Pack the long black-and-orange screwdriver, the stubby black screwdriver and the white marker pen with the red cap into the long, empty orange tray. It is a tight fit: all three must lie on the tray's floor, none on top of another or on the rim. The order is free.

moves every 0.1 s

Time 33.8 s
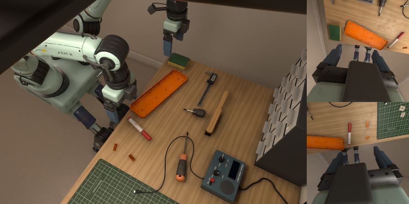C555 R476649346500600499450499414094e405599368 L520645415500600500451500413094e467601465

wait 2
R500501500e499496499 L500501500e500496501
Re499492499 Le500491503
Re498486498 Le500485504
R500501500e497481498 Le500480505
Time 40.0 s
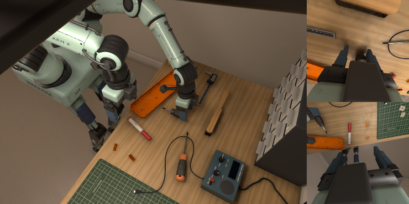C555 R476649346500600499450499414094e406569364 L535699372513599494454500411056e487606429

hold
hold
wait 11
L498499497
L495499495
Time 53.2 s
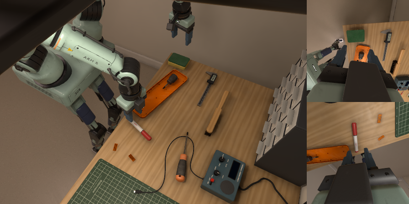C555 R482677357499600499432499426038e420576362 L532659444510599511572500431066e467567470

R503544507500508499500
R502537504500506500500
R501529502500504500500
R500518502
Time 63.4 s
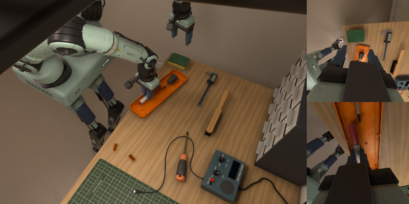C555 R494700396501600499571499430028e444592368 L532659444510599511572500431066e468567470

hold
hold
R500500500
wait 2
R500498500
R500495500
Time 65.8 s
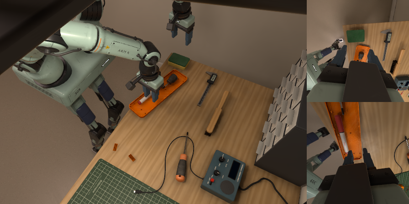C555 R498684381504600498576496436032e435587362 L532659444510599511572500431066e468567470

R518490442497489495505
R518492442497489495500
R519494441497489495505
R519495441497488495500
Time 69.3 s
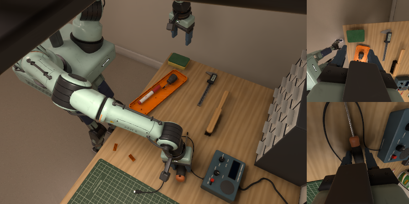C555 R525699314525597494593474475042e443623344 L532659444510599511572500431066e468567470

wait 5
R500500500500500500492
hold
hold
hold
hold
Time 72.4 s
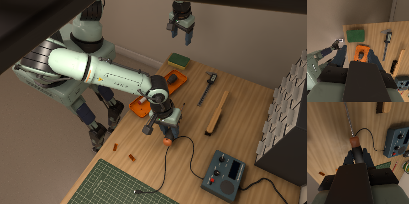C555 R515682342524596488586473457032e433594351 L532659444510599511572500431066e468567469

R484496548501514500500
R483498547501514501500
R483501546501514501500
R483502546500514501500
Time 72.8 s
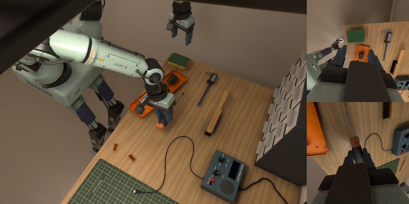C555 R510681356522596485579474445032e433587358 L532659444510599511572500431066e468567469

R484504546500513500500
R484506546500513500500
R484509546500512500500
R484512546500511500500
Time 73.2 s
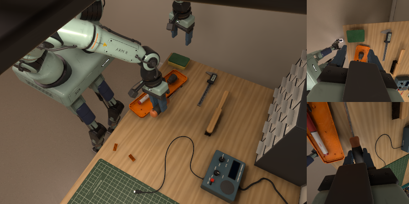C555 R506682370520596482571473434032e434584365 L532659444510599511572500431066e467567470

R484515546500509500500
R486518541
R489520536e513504515
R492520525501502500500
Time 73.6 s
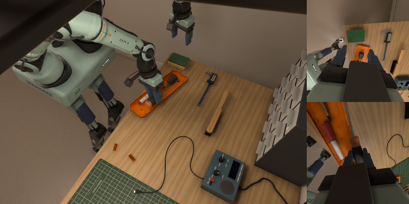C555 R501688384518596480565473429032e438583372 L532659444510599511572500431066e467567470

R495519517
R497513509
hold
hold
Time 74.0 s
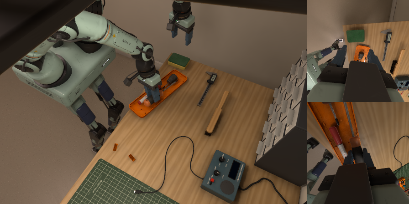C555 R500692388518597481564474428032e441585374 L532659444510599511572500431066e468567470

hold
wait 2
R500502500
R500505500
R500507499
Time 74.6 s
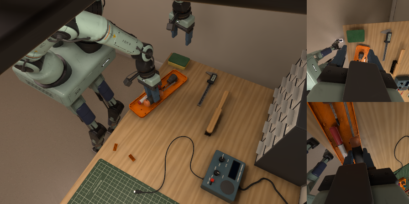C555 R500693388518597481564474428032e441585374 L532659444510599511572500431066e468567470

R501507499
R501507500
R500506500
R500506500
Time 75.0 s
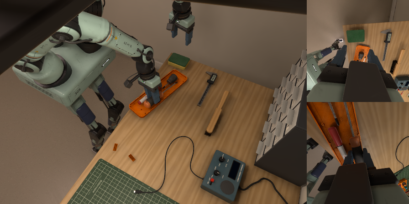C555 R500695388518597481565474428032e442586374 L532659444510599511572500431066e468567470

R500506500
R500506500
R501505500
R501504500
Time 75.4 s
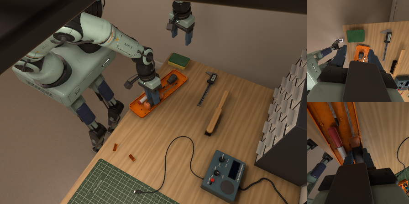C555 R500697388518597481564474428032e443587374 L532659444510599511572500431066e468567470

R500503500
hold
R499502500
R500502500
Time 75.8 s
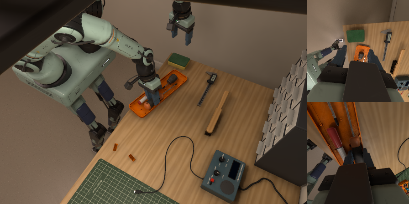C555 R500698388518597481564474428032e444588374 L532659444510599511572500431066e468567470

R500503500
hold
R500500500
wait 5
R500500500500500500515
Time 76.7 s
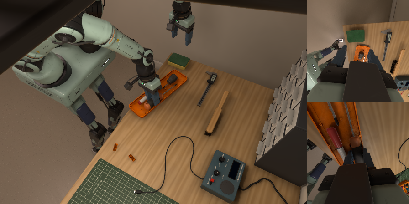C555 R500698388518597481564474428032e444588374 L532659444510599511572500431066e468567470

R500500500500500500505
hold
hold
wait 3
R499498500
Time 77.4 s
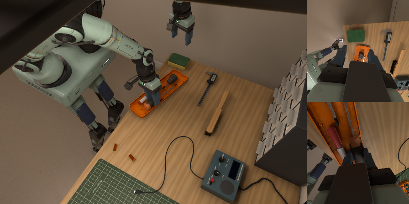C555 R500698388518597481564474428037e444588374 L532659444510599511572500431066e468567470

R499495501
R498490502
R497486503
R496481503
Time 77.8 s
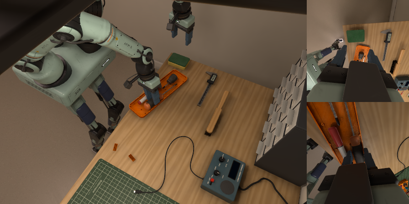C555 R500696388518597481564474428037e442586374 L532659444510599511572500431066e468567470

R495477504
R495480503
hold
hold
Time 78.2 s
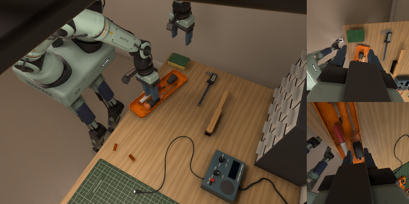C555 R498690389518596481564474428037e439583374 L532659444510599511572500431066e468567470

hold
R500499500
hold
hold
R499494501
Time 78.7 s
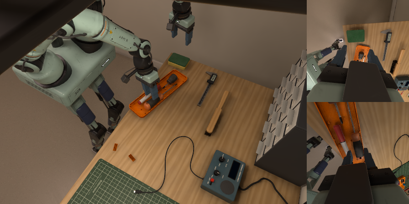C555 R498690389518597481564474428037e439583374 L532659444510599511572500431066e468567470

R497486502501500501506
R492474499502500502500
R486464494503500504515
R481459486504500504500
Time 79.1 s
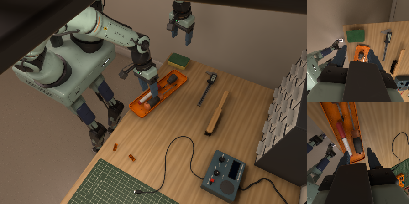C555 R496682389516597483565477428054e435580373 L532659444510599511572500431066e468567470

R477459479505500505511
R475463473506500506500
R475467469506499506512
R474472465506499506500
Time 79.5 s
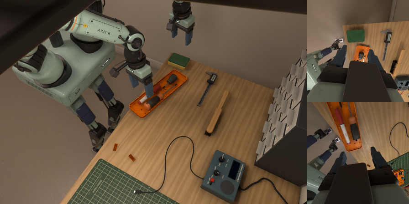C555 R488671381511599489566485427077e423574368 L532659444510599511572500431066e468567470

R473475464506500506511
R471479461506500506500
R471481461506500506506
R472483461505500506500
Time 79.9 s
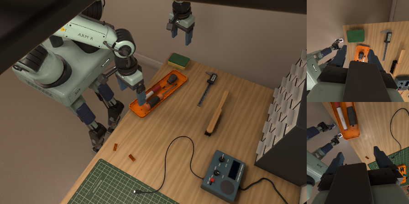C555 R479664369505600495567493426094e412571364 L532659444510599511572500431066e468567470

R474485462504500505500
R478488467503500504500
R483491474
R489494483
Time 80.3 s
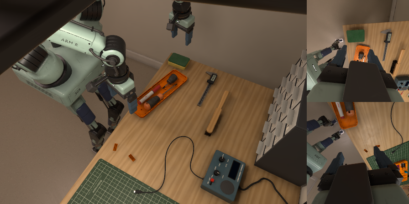C555 R473660360501600499567498426094e405570362 L532659444510599511572500431066e468567470

R494497491501500501500
hold
hold
hold
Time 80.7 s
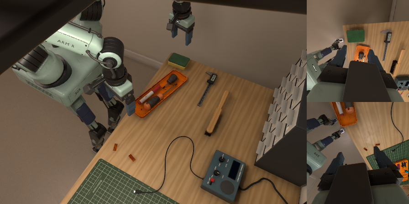C555 R472660358500600499567499426094e404570362 L532659444510599511572500431066e468567470

hold
hold
hold
hold
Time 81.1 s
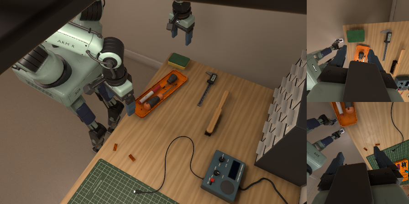C555 R472660358500600499567499426094e404570362 L532659444510599511572500431066e468567470

hold
hold
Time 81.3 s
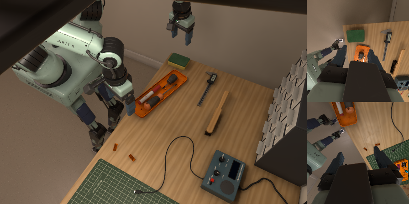C555 R472660358500600499567499426094e404570362 L532659444510599511572500431066e468567470

hold
hold
hold
hold
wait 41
done
